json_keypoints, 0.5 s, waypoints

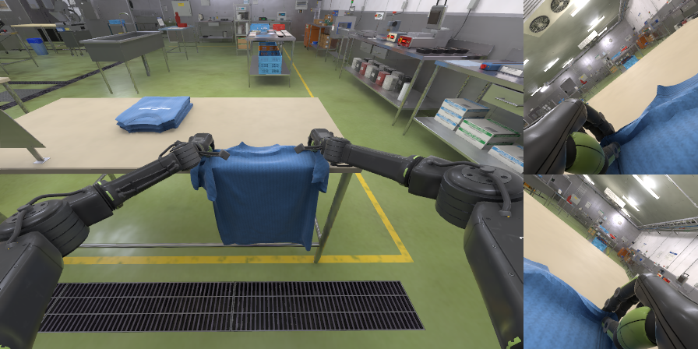R 766 -198 831, 51 0 -86, 86 0 51, 0, tips 16 46 121, 23 59 126, 4 57 125, -13 52 122, -28 54 110. L 736 192 829, 51 0 -86, -86 0 -51, 0, tips 17 -46 121, 19 -62 126, 5 -57 125, -12 -53 122, -28 -56 109. Base. Head 0 40. Camera 103 0 1253, 77 0 -64, 0 -100 0
{"right": {"points": [705.1, -198.4, 934.0, 757.7, -198.2, 825.7, 774.9, -198.2, 835.9], "thumb": [16.4, 46.3, 121.3], "index": [22.7, 58.9, 126.1], "middle": [3.9, 57.2, 124.8], "ring": [-12.5, 51.8, 121.7], "little": [-28.0, 53.8, 109.5]}, "left": {"points": [674.9, 192.1, 932.6, 727.3, 192.4, 824.1, 744.5, 192.4, 834.3], "thumb": [17.3, -46.3, 121.3], "index": [19.4, -62.1, 125.8], "middle": [4.7, -57.1, 124.8], "ring": [-12.3, -53.5, 121.7], "little": [-28.0, -55.7, 109.4]}, "base": [0.0, 0.0, 0.000], "head": [-0.001, 0.698]}

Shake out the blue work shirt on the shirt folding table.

{"right": {"points": [709.0, -198.4, 930.5, 760.9, -198.3, 821.8, 778.4, -198.3, 832.1], "thumb": [18.6, 69.1, 108.9], "index": [20.0, 40.1, 118.4], "middle": [4.1, 50.2, 121.7], "ring": [-12.5, 52.3, 121.8], "little": [-27.9, 54.3, 109.5]}, "left": {"points": [679.0, 192.0, 929.8, 730.9, 192.4, 821.1, 748.2, 192.3, 831.2], "thumb": [18.9, -67.9, 110.1], "index": [19.6, -42.7, 118.2], "middle": [4.4, -51.1, 122.0], "ring": [-12.3, -54.3, 121.7]}, "base": [83.7, 0.0, 0.000]}
